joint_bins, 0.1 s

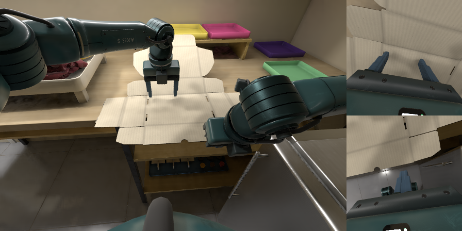R joints 100 47 -90 143 -105 91 -84, 346 -139 33, 42 1 -91, 1 -100 0, 0. L joints 106 2 -111 57 -73 77 -127, 587 -1 31, 17 0 -99, 0 -100 0, 80. Torso joints 259. Base. Head -4 42. Camera 113 -5 344, 74 -5 -67, -7 -100 0

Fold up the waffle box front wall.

128 126 122 128 123 126 131 1 128 128 128 128 128 128 128 209 128 128 128 128 128 128
